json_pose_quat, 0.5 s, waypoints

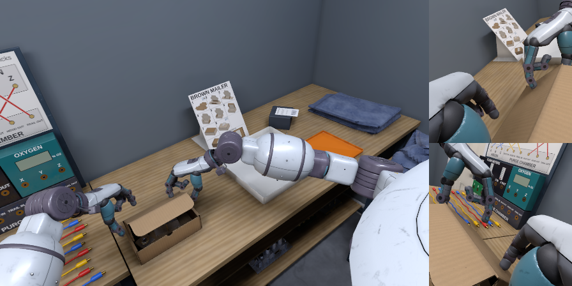R 802 -34 122, 2 36 -93, 74 63 25, 31, tips 22 23 153, 22 94 154, 8 55 92. L 815 152 150, -9 -26 -96, -74 66 -11, 58, tips 22 -4 153, 22 -112 155, 8 -54 93. Base. Camera 151 202 808, 70 -42 -57, -57 -82 -9
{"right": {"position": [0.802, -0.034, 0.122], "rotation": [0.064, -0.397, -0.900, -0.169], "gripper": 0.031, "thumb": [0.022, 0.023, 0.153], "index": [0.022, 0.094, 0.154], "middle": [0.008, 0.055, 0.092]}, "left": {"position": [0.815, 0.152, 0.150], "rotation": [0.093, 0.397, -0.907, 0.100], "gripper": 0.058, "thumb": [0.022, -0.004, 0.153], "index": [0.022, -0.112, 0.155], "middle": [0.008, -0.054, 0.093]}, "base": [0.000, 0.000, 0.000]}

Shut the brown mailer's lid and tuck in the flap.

{"right": {"position": [0.802, -0.034, 0.120], "rotation": [0.064, -0.398, -0.900, -0.167], "gripper": 0.014, "thumb": [0.022, 0.027, 0.152], "index": [0.022, 0.088, 0.154], "middle": [0.008, 0.054, 0.085]}, "left": {"position": [0.840, 0.131, 0.159], "rotation": [0.142, 0.386, -0.911, -0.035], "gripper": 0.072, "thumb": [0.022, 0.005, 0.153], "index": [0.022, -0.121, 0.155]}}
